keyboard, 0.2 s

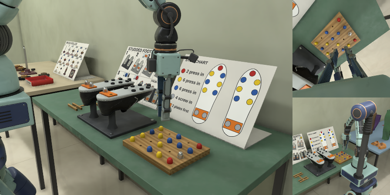R 52 268 710, -1 100 0, 24 1 -97, 28. Base. Camera 404, 0 30 95, 100 0 0

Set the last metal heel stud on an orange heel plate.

> d21 f15 s19 q15
